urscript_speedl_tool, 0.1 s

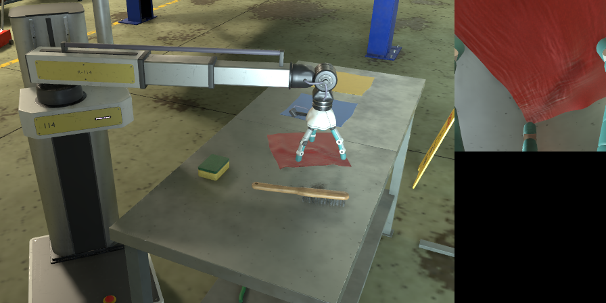R 288 760 1384, 0 100 0, 82 0 57, 142, tips 0 -81 147, 70 41 147, -71 40 147. Camera 792, 0 48 88, 100 0 0

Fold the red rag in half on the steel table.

speedl(in_tool([-0.001, 0.000, 0.014, 0.00, 0.00, 0.00]), a=5)
rq_move(0)
set_thumb([0.000, 0.000, 0.000])
set_index([0.000, 0.000, 0.000])
set_middle([0.000, 0.000, 0.000])
